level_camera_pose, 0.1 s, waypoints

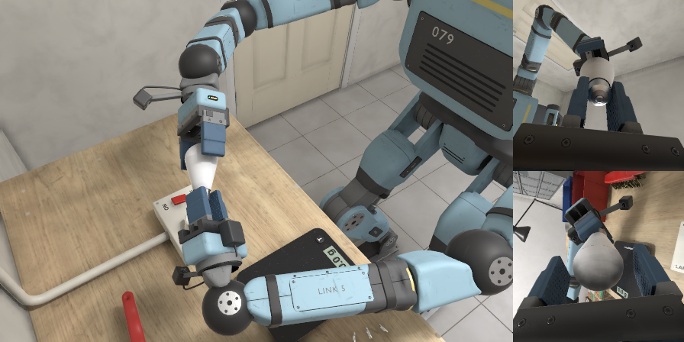R -95 491 475, 5 43 -90, -52 78 34, 78. L -88 520 406, -26 -26 93, -58 -73 -37, 25. Camera 750, 0 74 67, 100 1 0
R476623369505543410448578534078 L478630351474474593442427463025

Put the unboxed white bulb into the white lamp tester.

R476624365505543410448578535078 L478630351474475593442427464000
